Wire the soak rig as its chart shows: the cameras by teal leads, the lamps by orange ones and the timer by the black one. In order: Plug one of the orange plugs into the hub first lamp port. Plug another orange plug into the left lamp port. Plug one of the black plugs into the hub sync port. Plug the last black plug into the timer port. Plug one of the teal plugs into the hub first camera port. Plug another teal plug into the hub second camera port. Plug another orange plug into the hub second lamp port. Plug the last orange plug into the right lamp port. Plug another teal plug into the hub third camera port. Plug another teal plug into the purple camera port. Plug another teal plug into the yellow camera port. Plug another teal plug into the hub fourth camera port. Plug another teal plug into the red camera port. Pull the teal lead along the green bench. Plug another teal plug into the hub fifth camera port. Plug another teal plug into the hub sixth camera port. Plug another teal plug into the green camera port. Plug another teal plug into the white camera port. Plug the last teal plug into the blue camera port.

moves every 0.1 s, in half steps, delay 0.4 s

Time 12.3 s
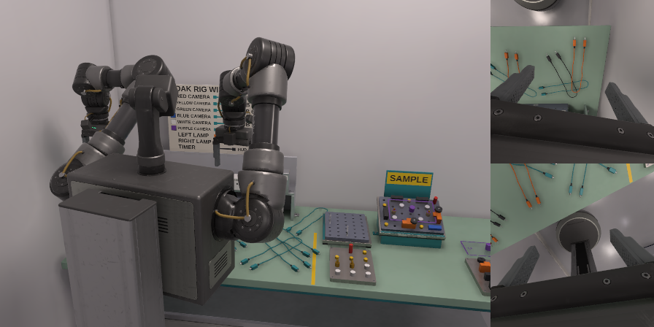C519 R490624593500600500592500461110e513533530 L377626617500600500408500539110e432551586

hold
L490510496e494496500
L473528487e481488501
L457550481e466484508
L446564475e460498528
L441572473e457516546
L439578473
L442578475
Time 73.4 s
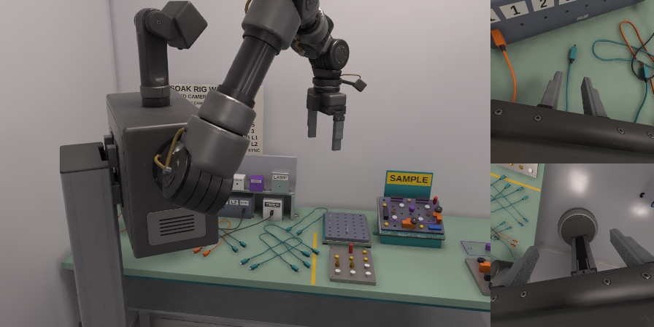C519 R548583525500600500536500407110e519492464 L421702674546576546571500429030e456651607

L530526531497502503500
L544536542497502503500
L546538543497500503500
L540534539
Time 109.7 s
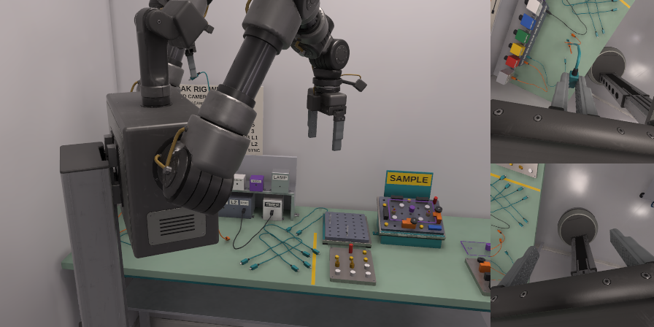C519 R548583525500600500536500407110e519492464 L455565642516599503515500401012e471490581

L497584499e524538546
L499554498
L502480499
L504402500500502500500
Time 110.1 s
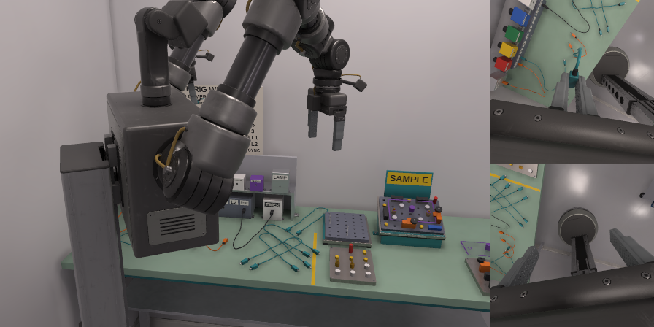C519 R548583525500600500536500407110e519492464 L454587641516599503515500401012e480499592

L507326501500504500500
L506288500500504500500e401418409
L504286500500504500500e369420425
L502316504e344434448
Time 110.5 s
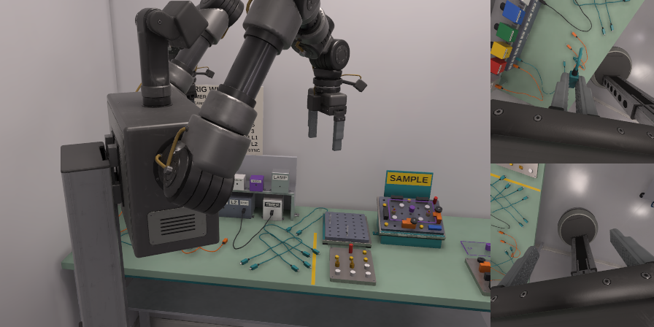C519 R548583526500600500536500407110e519492464 L454592642516599503515500401012e480498591

L499386507e383460473
L499454507e440484491
hold
hold
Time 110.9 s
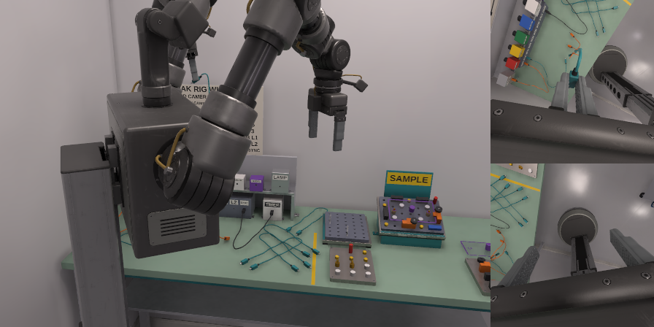C519 R548583524500600500536500407110e519492464 L456553642515599503512501401012e457484576

hold
hold
hold
L497498499
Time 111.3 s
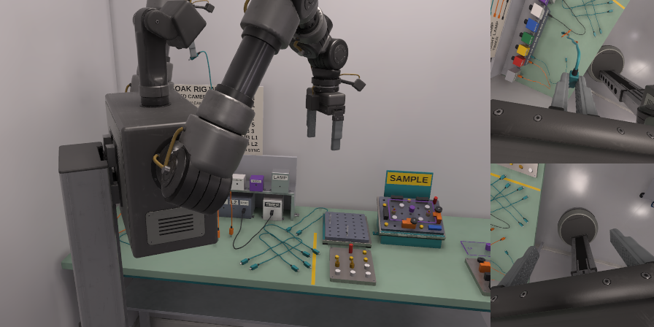C519 R548583525500600500536500407110e519492464 L455543643516599502512500401012e449482575

L500500500
L502500499500502500500
L504500498
hold
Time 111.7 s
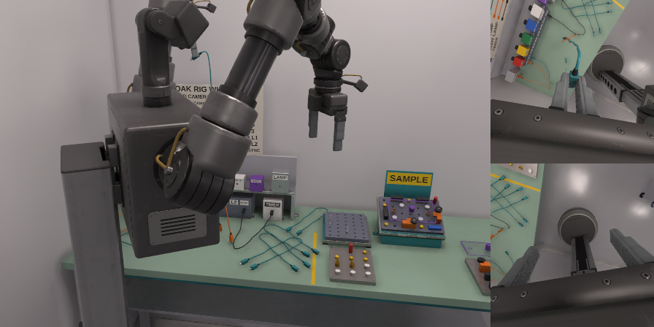C519 R548583525500600500536500407110e519492464 L456543642515599502512500401012e449482575

hold
hold
hold
hold
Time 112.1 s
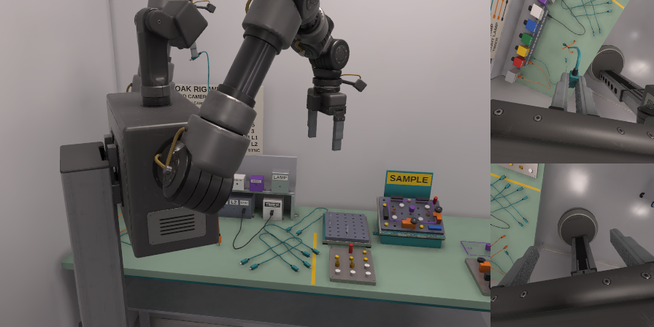C519 R548583525500600500536500407110e519492464 L456543643515599502512500401012e450482574

hold
hold
hold
hold
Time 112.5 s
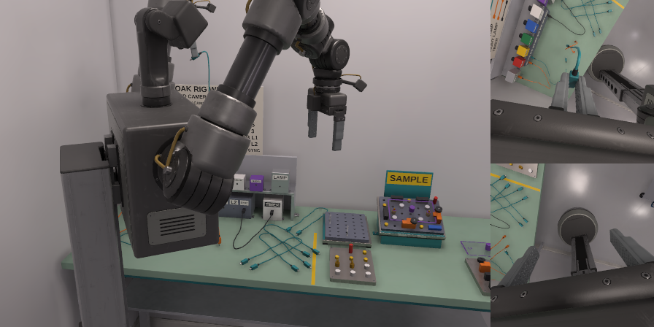C519 R548583525500600500536500407110e519492464 L456543642515599502512500401012e450482574

hold
hold
hold
hold
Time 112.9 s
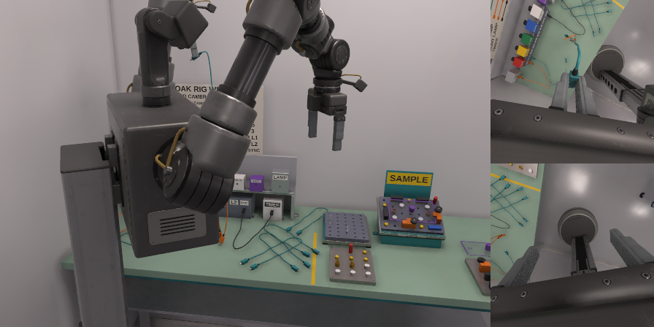C519 R548583525500600500536500407110e519492464 L456543642515599502512500401012e450482574

hold
hold
hold
hold
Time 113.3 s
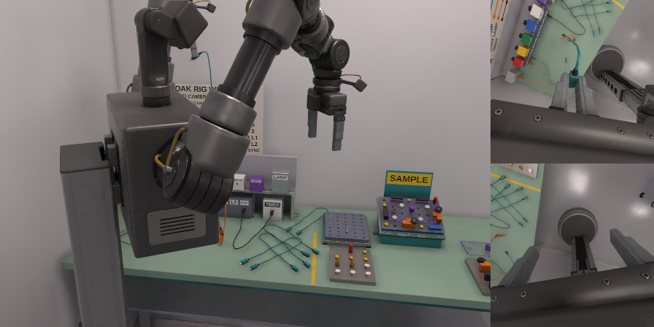C519 R548583525500600500536500407110e519492464 L456543642515599502512500401012e450482574

hold
hold
hold
hold
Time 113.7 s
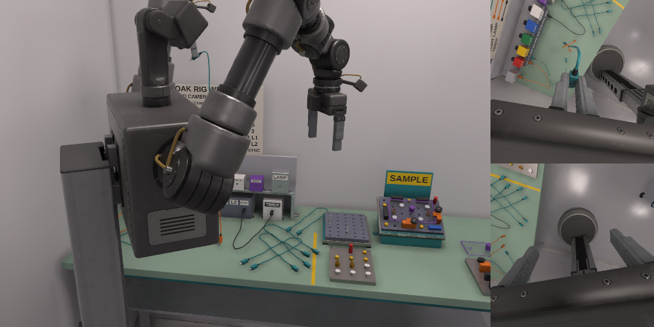C519 R548583525500600500536500407110e519492464 L456543642515599502512500401012e450482574

hold
hold
hold
hold
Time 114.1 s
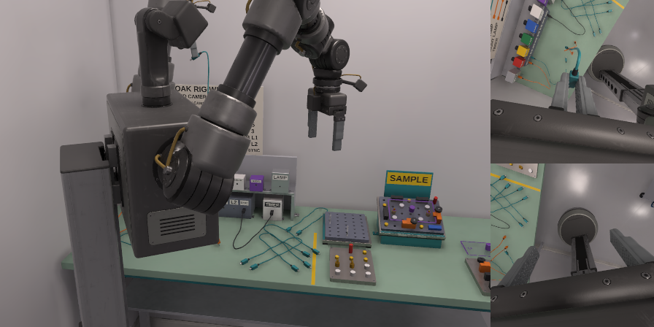C519 R548583525500600500536500407110e519492464 L456543642515599502512500401012e450482574

hold
hold
hold
hold
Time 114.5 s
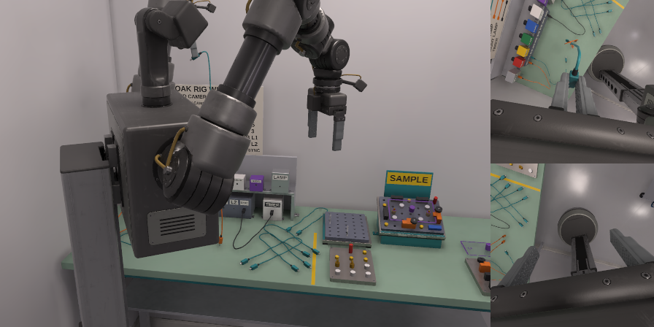C519 R548583525500600500536500407110e519492464 L456543642515599502512500401012e450482574

hold
hold
hold
hold
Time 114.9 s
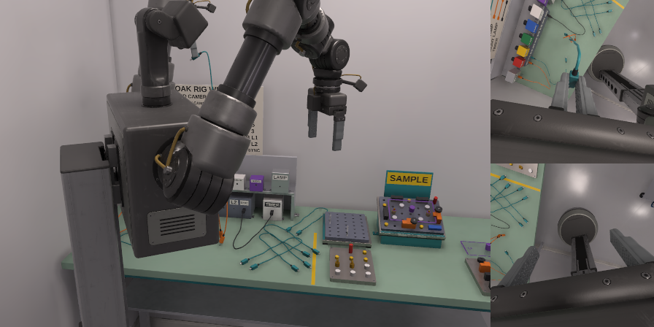C519 R548583525500600500536500407110e519492464 L456543642515599502512500401012e450482574

hold
hold
hold
hold
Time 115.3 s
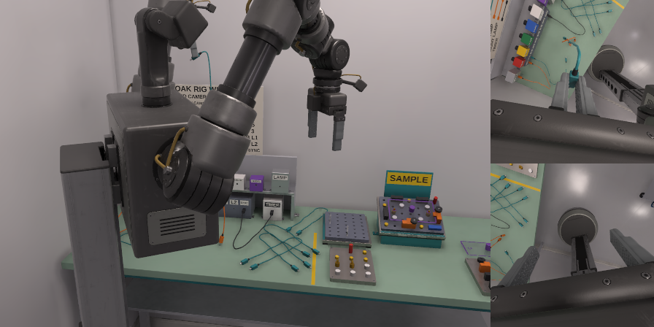C519 R548583525500600500536500407110e519492464 L456543642515599502512500401012e450482574

hold
hold
hold
hold
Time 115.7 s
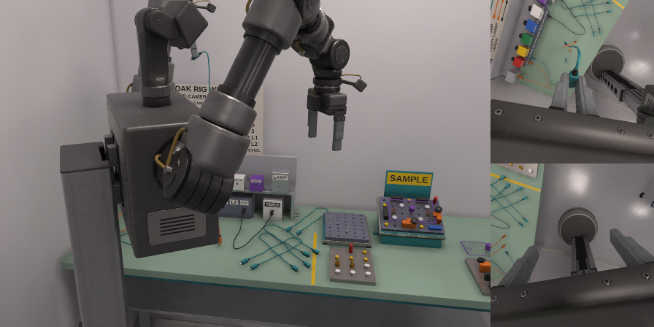C519 R548583525500600500536500407110e519492464 L456543642515599502512500401012e450482574

hold
hold
hold
hold
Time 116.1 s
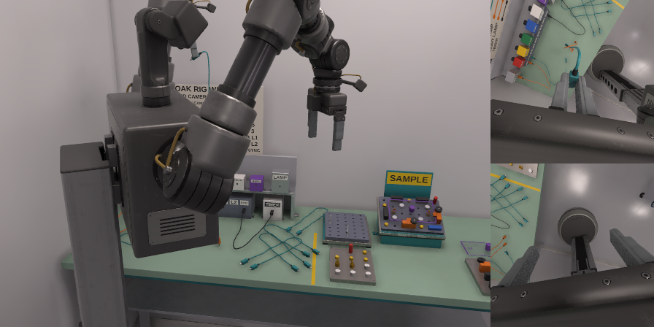C519 R548583525500600500536500407110e519492464 L456543642515599502512500401012e450482574

hold
hold
hold
hold
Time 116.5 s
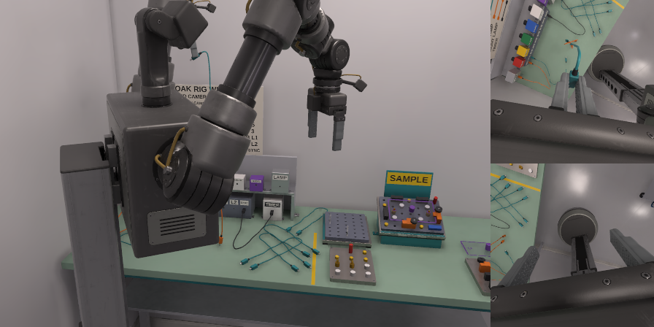C519 R548583525500600500536500407110e519492464 L456543642515599502512500401012e450482574

hold
hold
hold
hold
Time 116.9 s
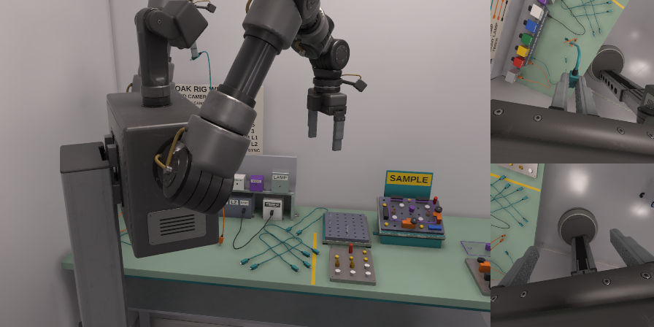C519 R548583525500600500536500407110e519492464 L456543642515599502512500401012e450482574

hold
hold
hold
hold
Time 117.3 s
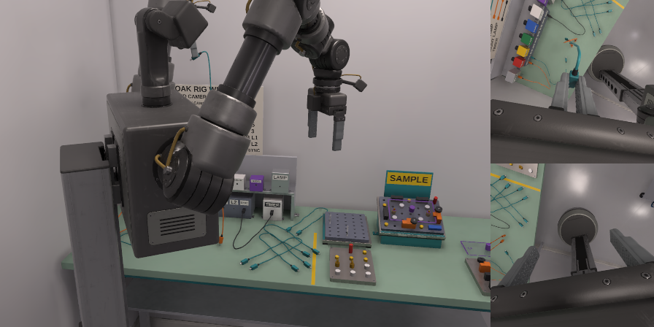C519 R548583525500600500536500407110e519492464 L456543642515599502512500401012e450482574

hold
L495500498
L477504486500502500500
L453508472500504500500
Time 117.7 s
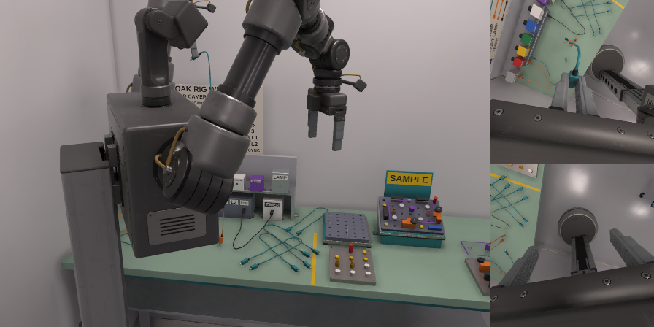C519 R548583525500600500536500407110e519492464 L456543642515599502512500401012e450482574

L435510460500506500500
L428514457500506500500
L426522457499506503500
L428532463499506503500
